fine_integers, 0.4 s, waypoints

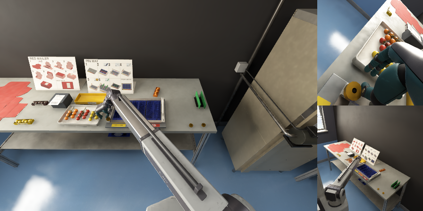R 651 583 69, 0 0 -100, -2 100 0, 23, tips 15 34 119, 23 71 123, 6 72 123, -8 31 78, -17 28 71. Base. Head 1 46. Camera 35 176 832, 70 2 -72, 3 -100 0
65069,58297,6889,293,-31396,-38,2251,1539,3391,11921,2337,7104,12305,647,7179,12264,-843,3137,7837,-1695,2784,7104,0,0,0,252,8002

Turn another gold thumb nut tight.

64641,55811,6620,349,-31396,-36,3300,1448,2372,12208,2333,7100,12306,602,7165,12262,-865,3142,7694,-1607,2814,7158,-2,-28,-3,268,8001
